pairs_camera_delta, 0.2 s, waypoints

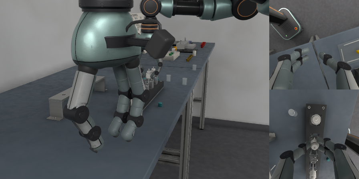R 51 -59 1035, 0 96 29, 98 7 -21, 16, tips 0 -17 146, 12 15 147, -12 16 147. L -32 54 355, 0 96 28, -64 21 -74, 26, tips 0 22 146, 12 -21 146, -12 -21 147. Base. Camera 1164, 0 -96 -28

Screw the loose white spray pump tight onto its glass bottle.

R: position x=+0 y=+1 z=+1 rotation rx=-0.1 ry=+12.8 rz=+4.0 grip=-16 thumb thumb_x=+0 thumb_y=+15 thumb_z=-7 index index_x=+0 index_y=-8 index_z=-4 middle middle_x=+0 middle_y=-11 middle_z=-4 | L: position x=+0 y=+0 z=+0 grip=+1 thumb thumb_x=+0 thumb_y=+1 thumb_z=+0 index index_x=+0 index_y=+0 index_z=+0 middle middle_x=+0 middle_y=-1 middle_z=+0 | base forward=+0 left=+0 turn_left=+0.0
